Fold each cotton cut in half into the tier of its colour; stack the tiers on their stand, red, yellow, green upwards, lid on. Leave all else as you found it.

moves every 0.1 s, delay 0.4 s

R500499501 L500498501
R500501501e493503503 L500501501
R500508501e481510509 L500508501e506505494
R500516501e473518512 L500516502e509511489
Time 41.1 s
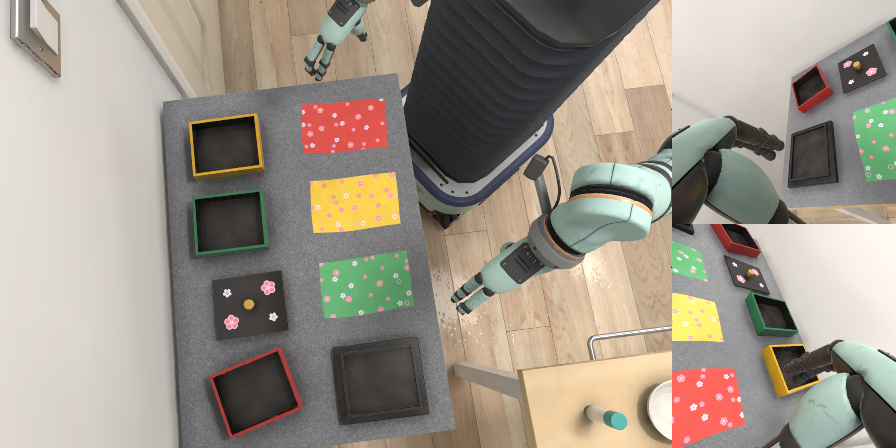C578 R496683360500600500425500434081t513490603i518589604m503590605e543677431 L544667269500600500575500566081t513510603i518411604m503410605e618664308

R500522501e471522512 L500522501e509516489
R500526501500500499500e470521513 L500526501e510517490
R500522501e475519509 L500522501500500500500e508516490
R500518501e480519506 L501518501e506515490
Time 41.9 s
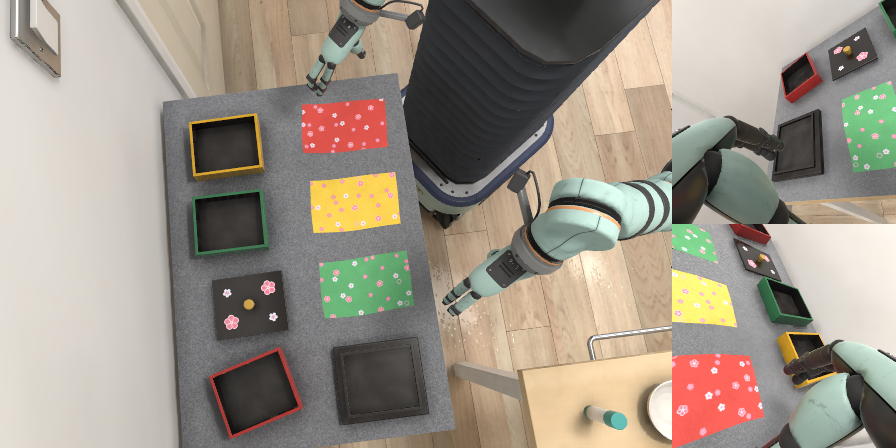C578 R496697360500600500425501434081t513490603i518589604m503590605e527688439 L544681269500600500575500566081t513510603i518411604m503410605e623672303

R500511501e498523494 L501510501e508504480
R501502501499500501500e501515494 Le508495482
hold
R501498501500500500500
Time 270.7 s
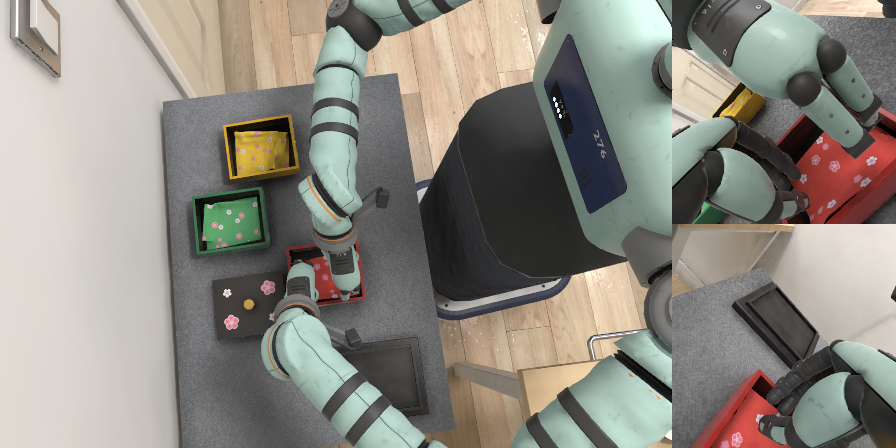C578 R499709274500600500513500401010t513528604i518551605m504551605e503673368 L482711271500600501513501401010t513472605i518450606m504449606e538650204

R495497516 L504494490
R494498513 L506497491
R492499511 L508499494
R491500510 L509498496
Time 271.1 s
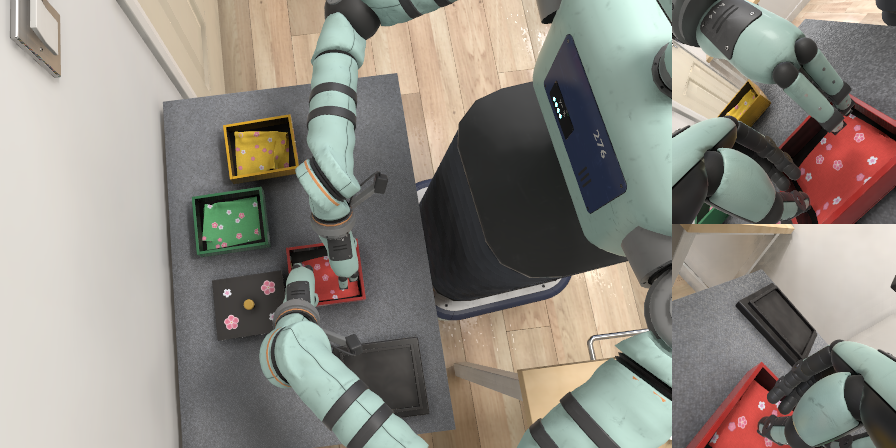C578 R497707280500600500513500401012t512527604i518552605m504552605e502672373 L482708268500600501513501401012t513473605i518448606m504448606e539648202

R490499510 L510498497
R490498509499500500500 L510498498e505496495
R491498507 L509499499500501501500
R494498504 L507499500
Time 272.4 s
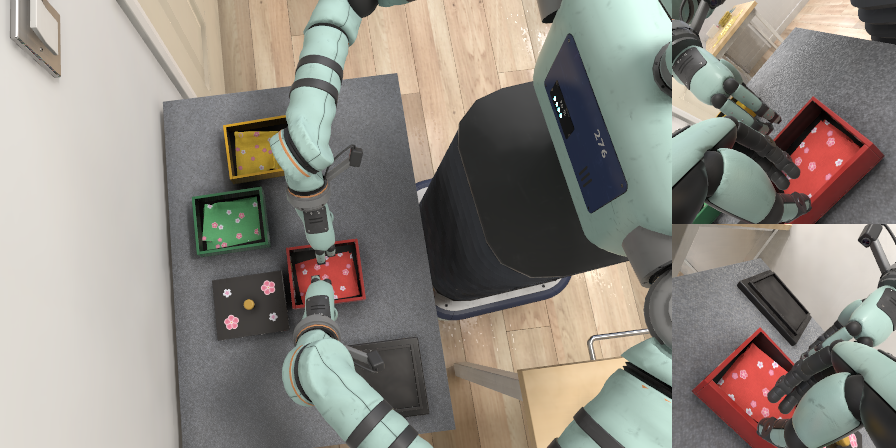C578 R489707289500600499513499401014t512526604i518552606m504552605e502670382 L489707264500600501512501401014t512474605i518447606m504447606e545646196

R499503499 L502504501
R499504499 L503504501
R499504500 L503504501
R499504500 L503504500
R500504500 L502504500
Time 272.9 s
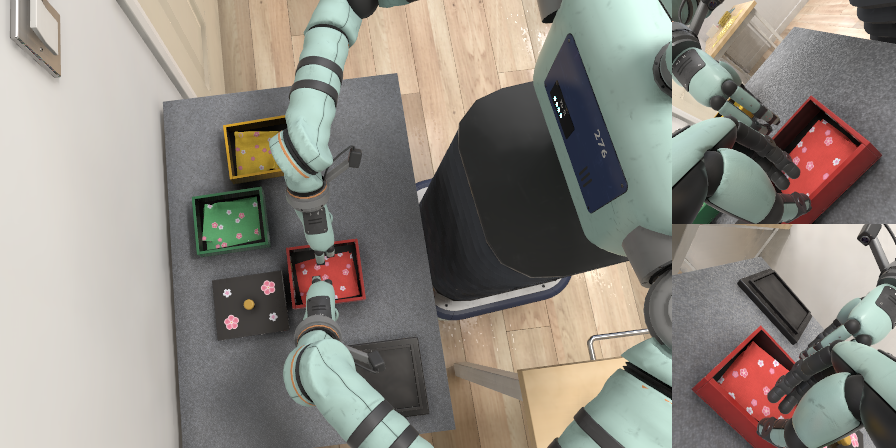C578 R488708288500600499513499401014t512526604i518552606m504552605e502671381 L490708263500600501512501401014t512474605i518447606m504447606e545647196

R500504500 L502503500
R500504501 L502503500499500499500
R500504501 L501504501
R500504500 L501504501500500500500
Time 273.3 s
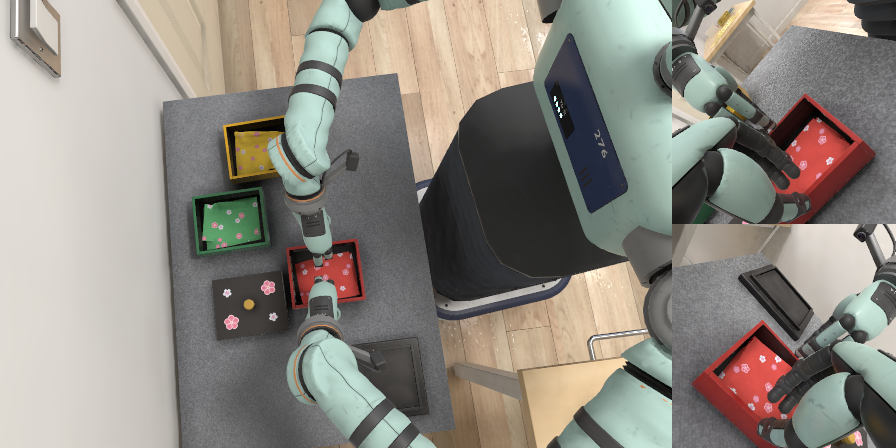C578 R488710288500600499513499401014t512526604i518552606m504552605e503672381 L490711264500600501512501401014t512474605i518447606m504447606e546648196

R501504500 L501504501
R501504500 L501504501
R501504501 L501504501
R501503501 L501504501
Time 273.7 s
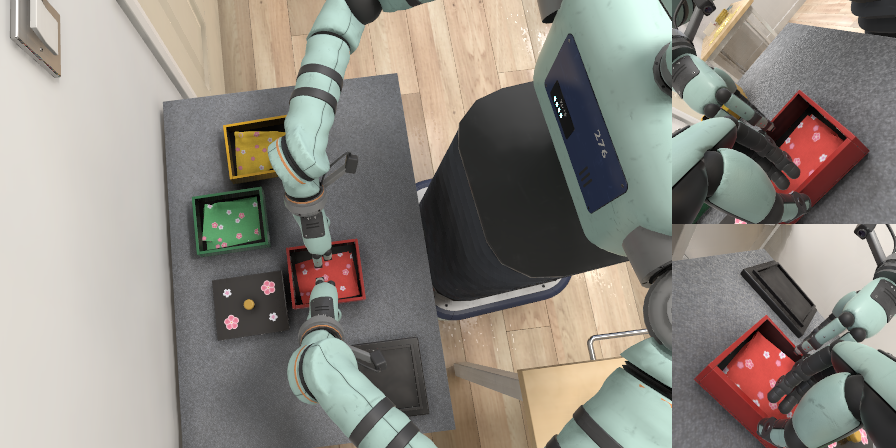C578 R487713288500600499513499401014t512526604i518552606m504552605e503673381 L491713263501600500512500401014t512474605i518447606m504447606e546649197

R501503501 L501504501
R501503500 L500503501
R501502500 L501501500
L501500500
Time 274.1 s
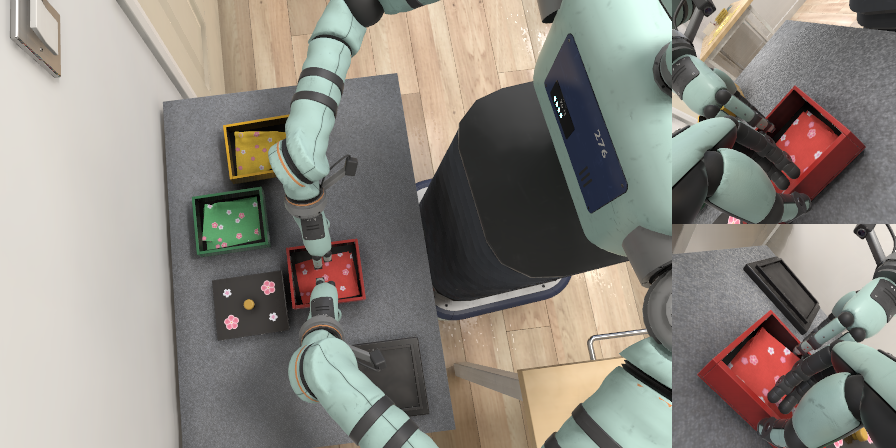C578 R487715288500600499513499401014t512526604i518552606m504552605e504674380 L491715263501600500512500401014t512474605i518447606m504447606e546651197

hold
hold
R500498502 L501498502
R500497503t500502500i500497500m500498500 L501498503t500497500i500503500m500503500
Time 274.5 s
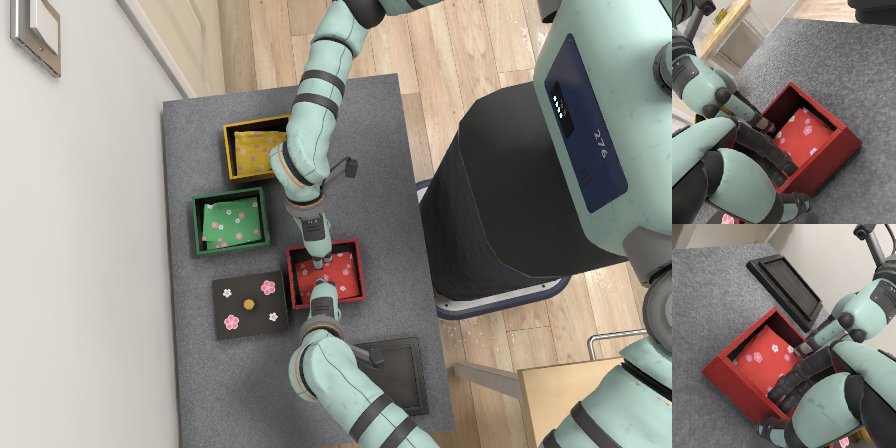C578 R487717288500600499513499401014t512526604i518552606m504552605e505675380 L491717264501600501512500401014t512474605i518447606m504447606e546652198

Ri500498499m500499500 Lt501495499i500504499m500502499
Rt501509498i499493498m500497499 Lt500497500i500503500m500503500
Rt500502500i500499500m500498500 Lt500495499i500504499m500502499
Rt501505498i500496499m500498499 Lt501491497i499506498m500504499
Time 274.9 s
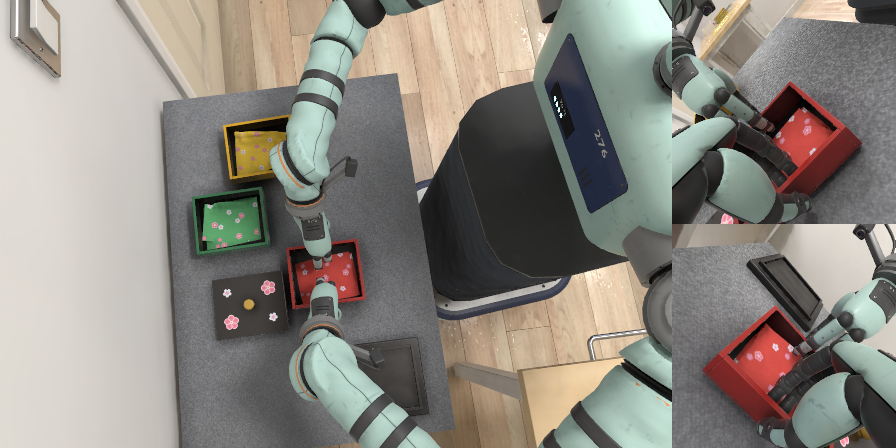C578 R487717288500600499513499401014t512526604i518552606m504552605e505675380 L491718264500600500512500401014t512474605i518447606m504447606e546652198

Rt501510497i500493498m500497499 Lt500501500i500499500m500501500
Rt502515494i499490496m500495498 Li500499501m500502501
Rt502516494i499491496 Li500498501m500504501
Rt502516493i499489495m500496498 Lm500505500
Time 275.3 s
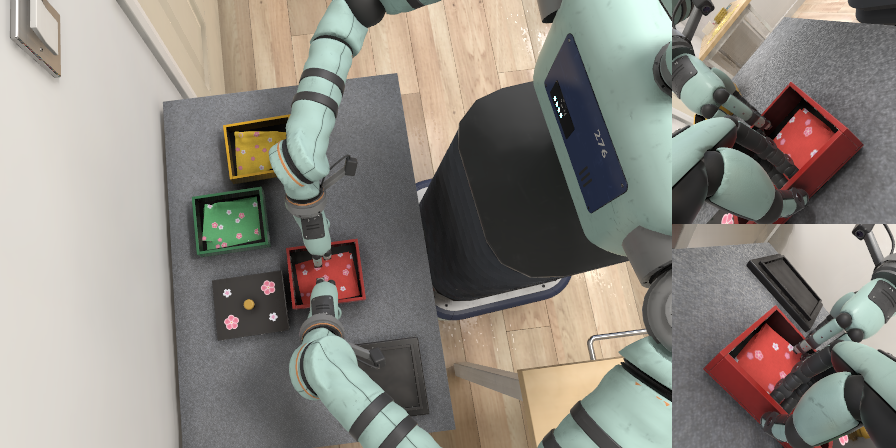C578 R487717288500600499513499401006t513531604i518548605m504550605e505675381 L491717264500600500512500401006t513469604i518452605m504451605e546652198

Ri499488495 Lm500506500
Rm500496498 Lt500499500i500502500m500501499
Lt501491498i500507498m500503498
Lt502483494i499512495m500506496
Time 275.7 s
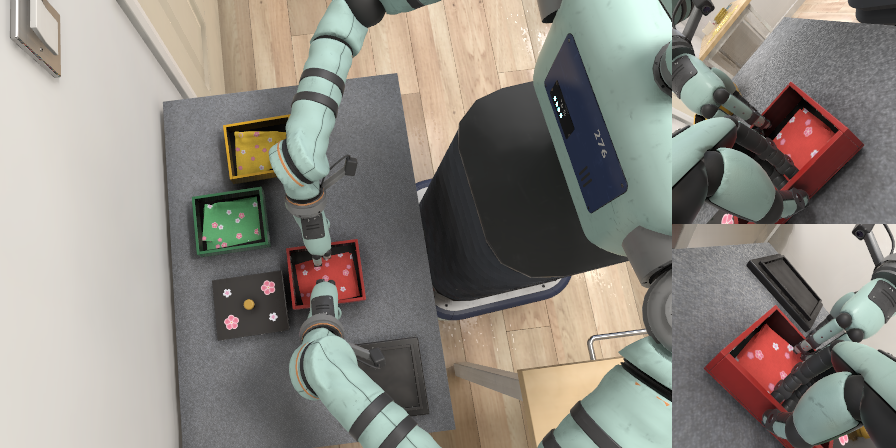C578 R487717288500600499513499401000t513533603i517546604m504547604e505675381 L491717264500600500512500401005t513471604i518451606m504455606e546652198

Lt502478491i499514494m500508496
hold
Li500511495
R501496500 L501496501m501508496
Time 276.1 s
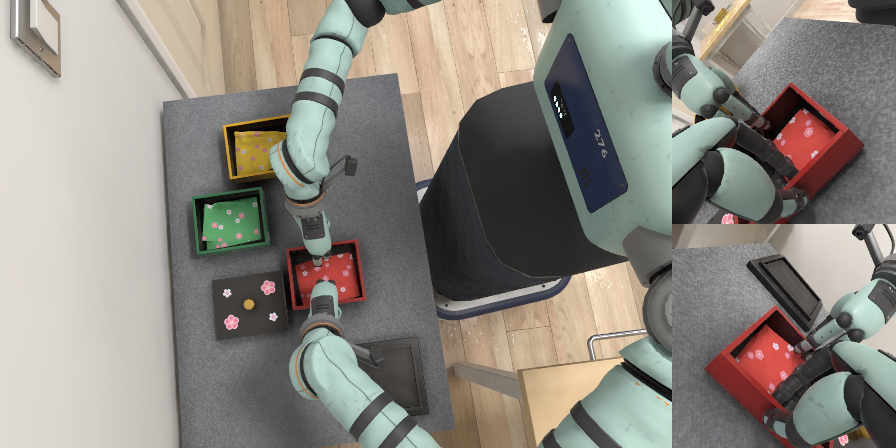C578 R487717288500600499513499401000t513534603i516546604m503547604e505675380 L491717264500600500512500401002t513469604i518455605m504455606e546652198

R501493500 L500493501
R501489501 L500489501i499511495
R501486500501500500500 L502486499
R504486495 L505485495
R507487491 L507487490
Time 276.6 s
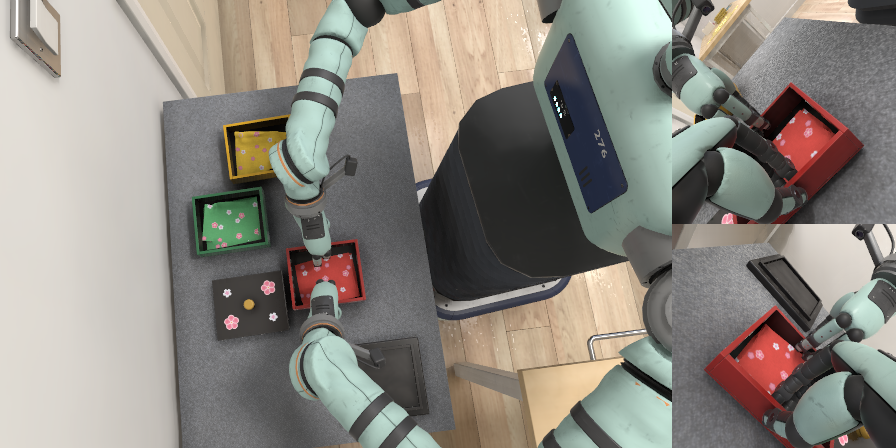C578 R487717288500600499513499401000t513533603i516546604m503547603e505674381 L491717264500600500512500401000t513468604i518456604m503456605e546652198

R509489487 L508489486
R509491484 L509492483
R509494484 L510495483
R510497485 L510497484
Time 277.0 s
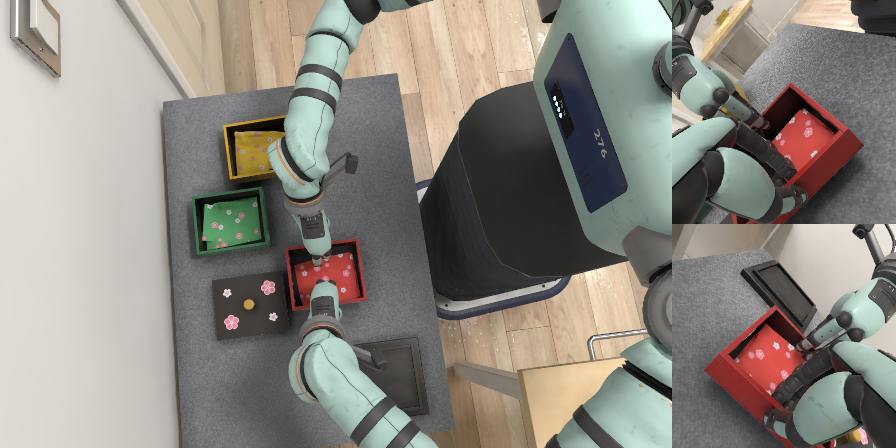C578 R488712287500600500513500401000t513533603i516546604m503547603e503672380 L491712263500600500512500401000t513468604i517456604m504456605e547649196

R510498486e503505485 L510498484
R509499485 L510498483
R509499484t501515494i500487494 L509498484
R510499484 L509498484
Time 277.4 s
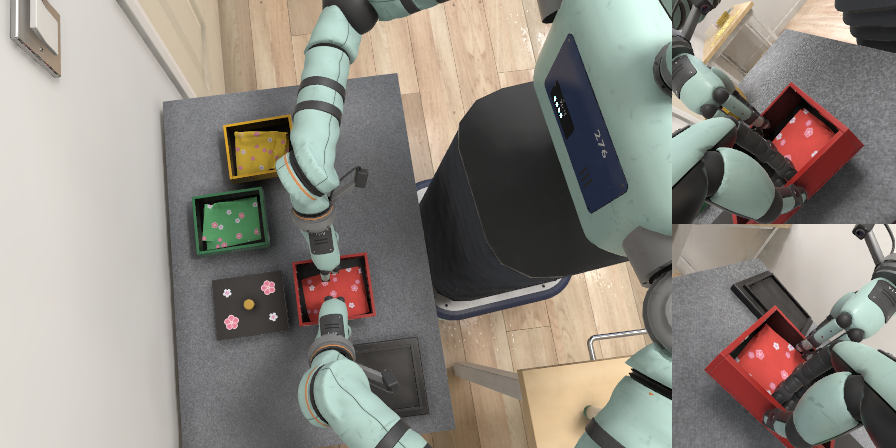C578 R491709280500600500513500401000t513534603i516546604m503547604e501671374 L495709256500600501512501401000t513468604i517456604m504456606e552646191

R510498484 L509498484
R510498484 L510498484e510493494
R511498484 L510498484
R510498484499501501500 L509497484
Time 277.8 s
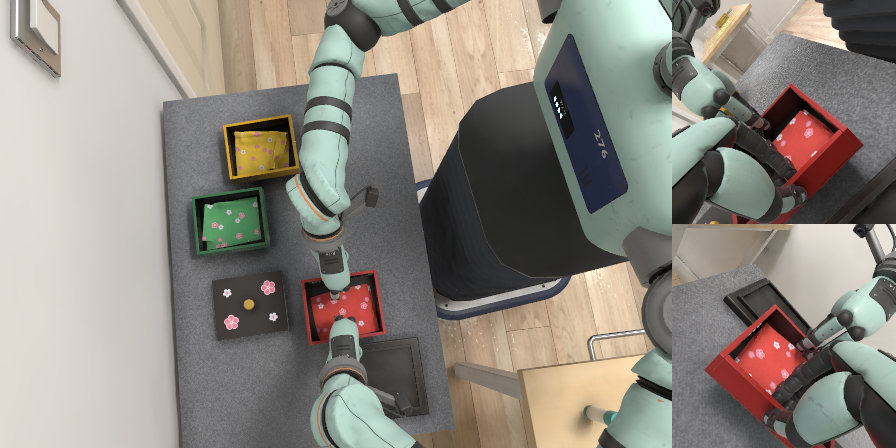C578 R495709273500600501513500401000t513534603i516546604m503547604e502672367 L499709248500600501512501401000t513468604i517456605m504456606e558644188

R510498484 L510497484500501500500
R510498484 L511498484
R511498484 L510498484
R511498484 L509498484
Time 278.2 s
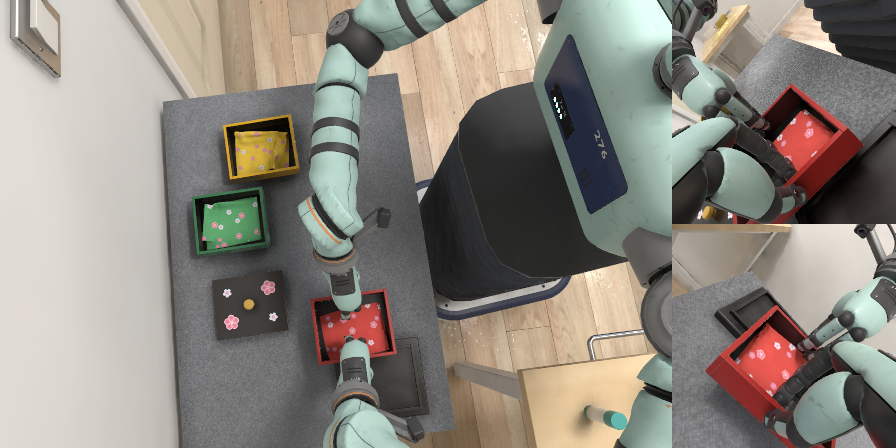C578 R499709265500600501513501401000t512533603i515546604m503547603e503672360 L503709241500600501512501401000t513468604i517456605m504456606e563641184

R510498484 L509498484
R509498485 L509499484
R509499485 L509500485
R509501485 L509501486
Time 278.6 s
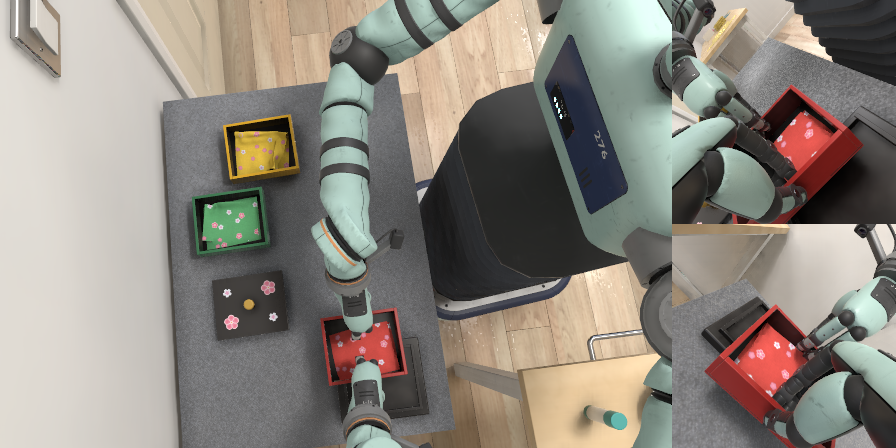C578 R504708257500600500512500401000t512533603i515545604m503547603e504672352 L507708233500600501511501401000t513468604i517456605m504456606e569639182

R508502487 L509503487
R507502489 L508503489
R506501492 L505502493
R504499496 L503500497
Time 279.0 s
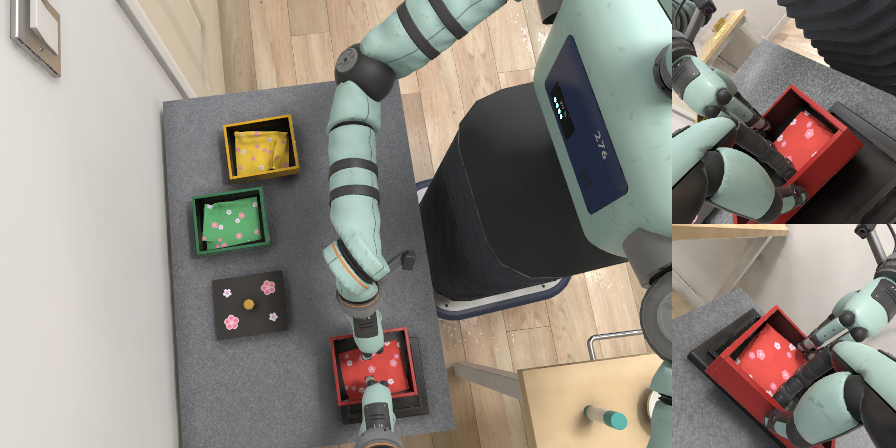C578 R507709250500600500512500401000t512533603i515545604m503547603e506671345 L511709225500600501511501401000t513468604i517456605m504456606e574637181

L501499499
hold
R501499501
hold
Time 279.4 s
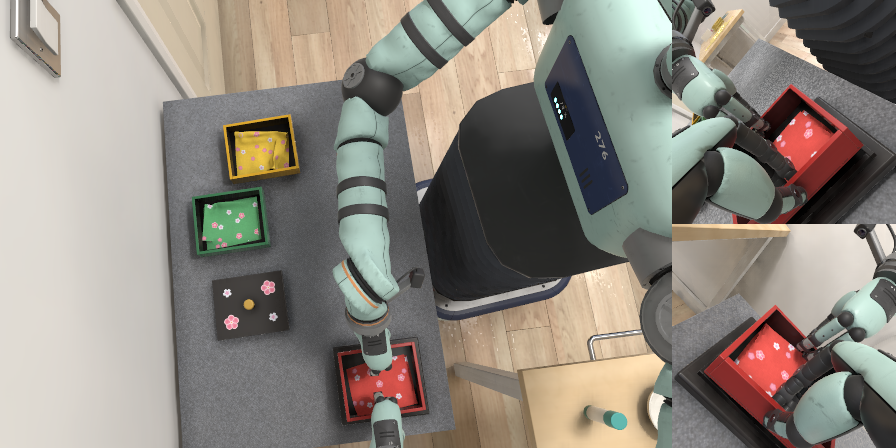C578 R510710244500600500512500401000t512533603i515545604m503546603e509671340 L514711220500600501511501401000t513468604i517456605m504456606e577636180

hold
Ri502487494m500497499
L501499501
R501499501500501500500 L501500501
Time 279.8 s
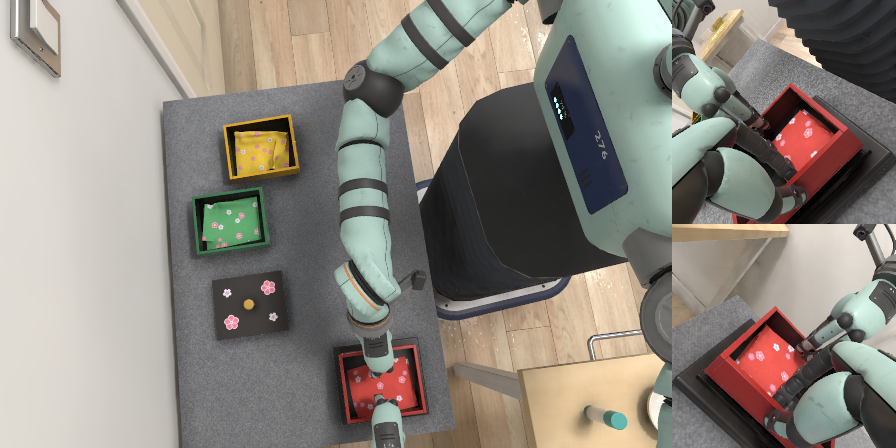C578 R511710244500600500512500401000t512533603i515545604m503546603e509671339 L514711219500600501511501401000t513468604i517456605m504456606e578636180

R501500501i497491496 L501500501
R501501501i495493497m500498500 L501500501499501500500
R501501501500500500500 L500500501
R501500501t501518492i498488495m500496499 L500500501
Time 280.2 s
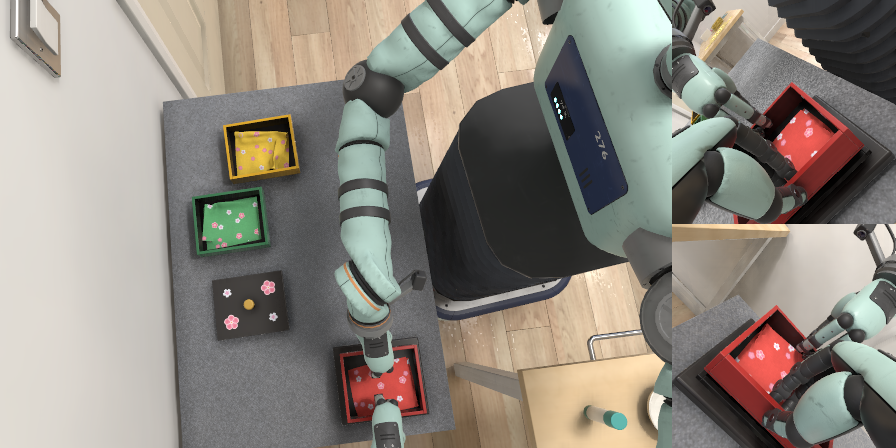C578 R511710244500600500512500401000t514533603i521545604m503546603e509671339 L514711219500600501511501401000t513468604i517456605m504455606e578637180

R501501501 L501500501
R501501501 L501501501
R502500502 L501501501
R502501502 L501501501
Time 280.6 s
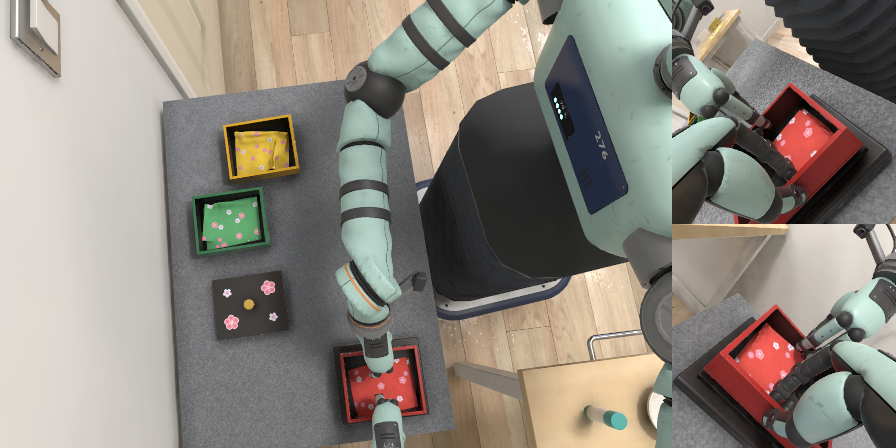C578 R511712244500600500511500401000t512533603i517546604m503547604e509672339 L514712219500600500510500401000t513468604i517456605m504456606e577637180

R501501502 L500501501
R501501501 L500501501
R501501501
R501498501 L501498501
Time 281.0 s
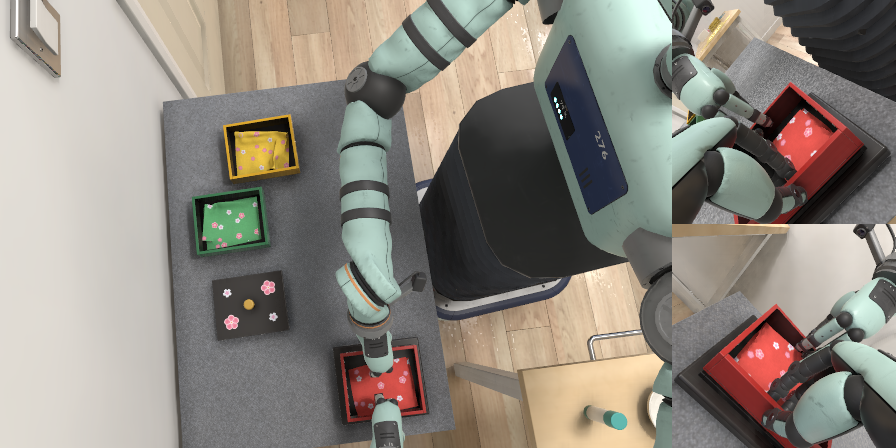C578 R511712244500600500511500401000t513533603i521545605m503546604e510672339 L514713219500600500510500401000t513468604i517456605m504455606e577638180

hold
hold
hold
hold
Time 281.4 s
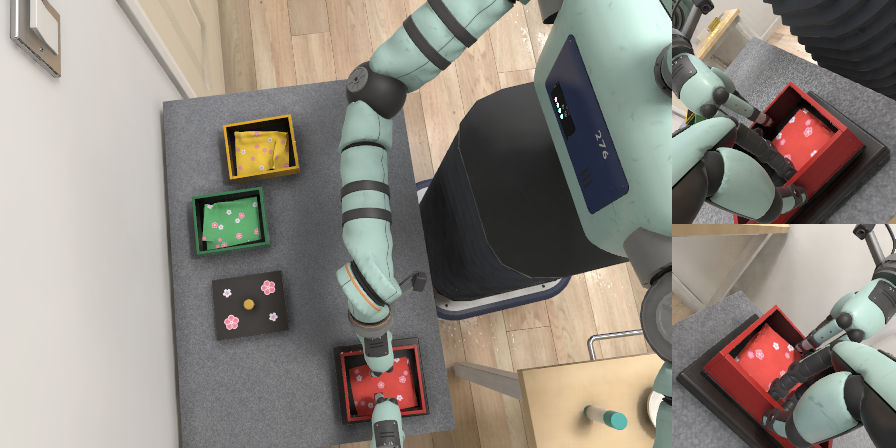C578 R511713244500600500511500401000t513533603i521545605m503546604e510672339 L514714219500600500510500401000t513468604i517456604m504456606e577638180

hold
Rt501512496i497492497m501497499 Lt502481492
Rt500503499i499498499m500499500 Lt501487495i500507497m500504497
Rt500499500i500501500m500501500 Lt500497499i500499500m500498499
Rt500499500i501501500m499502500 Lt500503501i501495501m500495500
Ri501501500 Li500495501m500495500
Rm500501500 Lt500503500i501495500
Rt500497500i501503500m500503500 Lt500504500i500496500m500496500
Ri501504500 Li500497500
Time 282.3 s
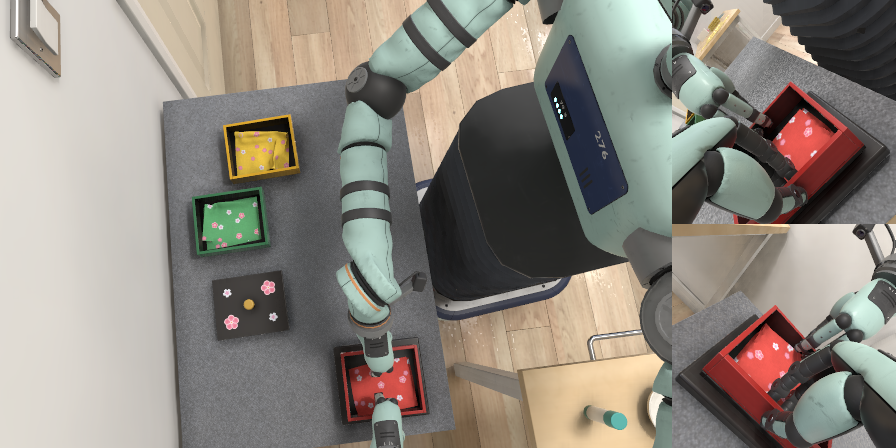C578 R511713244500600500511500401002t513532604i520546605m503546605e510672339 L514714219500600500510500401001t513468604i517455605m503455605e577638180

Ri500503500
Rt500498500i498503500m500502500
Ri497502500m501502500
Rt500499500
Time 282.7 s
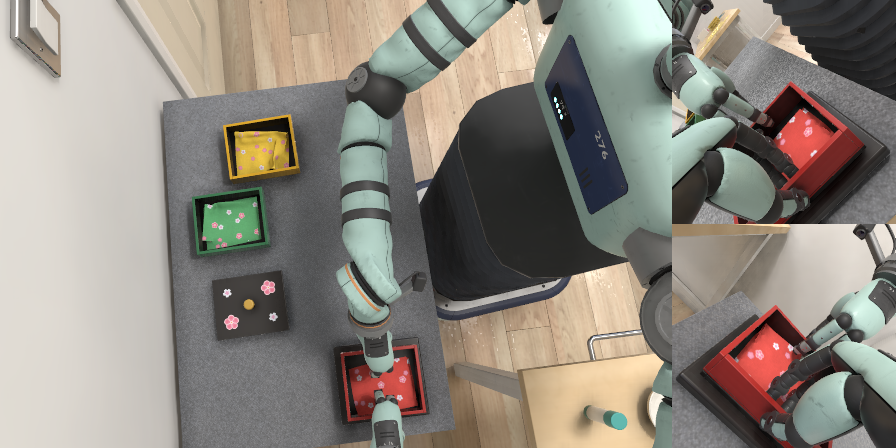C578 R511713244500600500511500401005t513530604i521547605m503548605e510672339 L514714219500600500510500401009t513471604i518449605m503450605e577638180

Rt500499501i498501501
Rm500501501
hold
Ri499500500
